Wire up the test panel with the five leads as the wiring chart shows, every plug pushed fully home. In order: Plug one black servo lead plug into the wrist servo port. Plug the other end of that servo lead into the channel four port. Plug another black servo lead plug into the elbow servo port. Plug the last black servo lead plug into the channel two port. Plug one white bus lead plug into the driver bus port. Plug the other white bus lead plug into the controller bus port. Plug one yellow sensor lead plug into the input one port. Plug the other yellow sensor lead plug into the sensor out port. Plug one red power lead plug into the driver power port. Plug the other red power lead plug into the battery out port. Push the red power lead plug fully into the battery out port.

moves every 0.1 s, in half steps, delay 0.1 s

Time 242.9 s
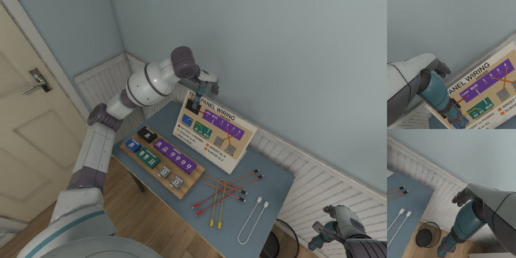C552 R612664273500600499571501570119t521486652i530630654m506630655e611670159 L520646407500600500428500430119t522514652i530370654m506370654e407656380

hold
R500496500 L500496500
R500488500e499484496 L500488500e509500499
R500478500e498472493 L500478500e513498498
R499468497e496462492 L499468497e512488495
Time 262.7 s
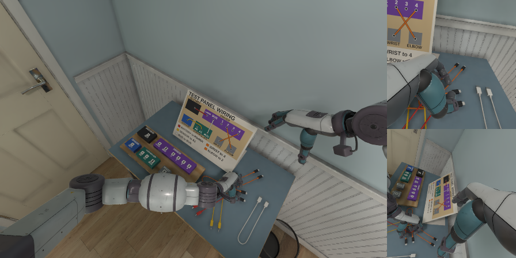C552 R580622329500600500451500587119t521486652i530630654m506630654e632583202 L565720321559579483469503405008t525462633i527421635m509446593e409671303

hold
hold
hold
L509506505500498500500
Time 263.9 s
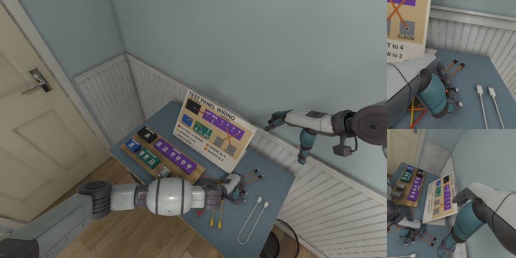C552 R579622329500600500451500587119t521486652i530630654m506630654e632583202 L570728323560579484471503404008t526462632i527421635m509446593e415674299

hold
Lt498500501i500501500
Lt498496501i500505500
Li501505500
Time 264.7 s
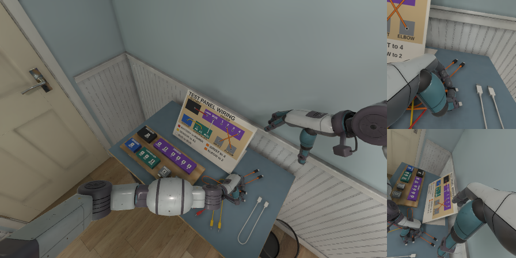C552 R580622329500600500451500587119t521486652i530630654m506630654e632583202 L570728323560579484471503404001t526458633i527428636m509446593e415674299

Lt498501500i500501500
Lt499497498i501504497m500500498
Lt499494496i501506495m500501496
Lt500491496i502508495
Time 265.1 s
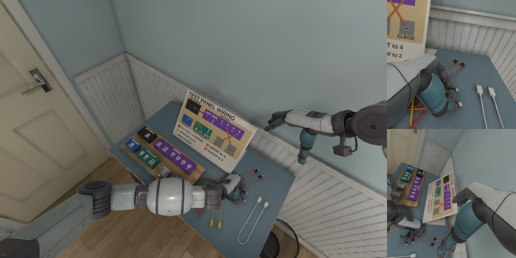C552 R580622329500600500451500587119t521486652i530630654m506630654e632583202 L570728323560579484471503404000t526458633i527429636m509446592e415674299

Lt499491496m500500496
Li501509496m500500496
Li501509496m500500496
Lm500500496
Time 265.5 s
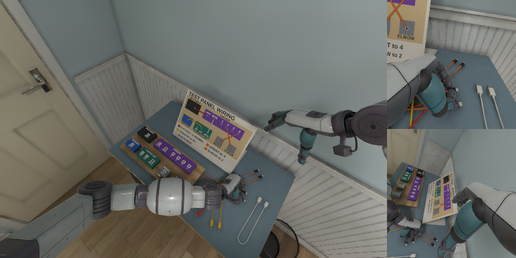C552 R580622329500600500451500587119t521486652i530630654m506630654e632583202 L570728323560579484471503404000t526458633i527429635m509446587e415674299

hold
Ri499500500m500492500 Lm500500496
Ri496500500m500460493
Ri493500499m501433467 Lm500500497
Ri493500499m502438446 Lm500499498
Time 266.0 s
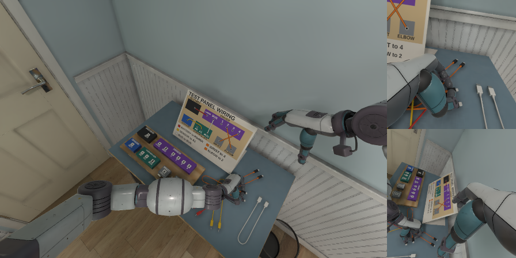C552 R580622329500600500451500587116t521486652i529630654m506617654e632583202 L570728323560579484471503404000t526458633i527429636m509446582e415674299

Rm501466453
Lm500498498
Rm501497491
Rm501499493
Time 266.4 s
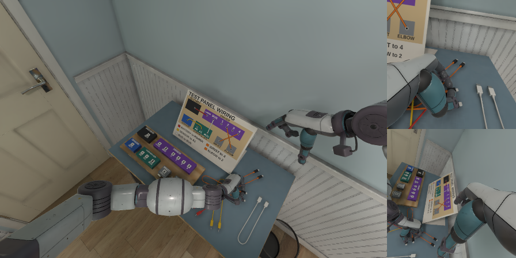C552 R580622329500600500451500587086t522486652i522629653m508555600e632583202 L570728323560579484471503404000t526458633i527429636m509445580e415674299

hold
hold
hold
hold
Rt500503501i500490502 L497482501t499488495i502511494e495490511
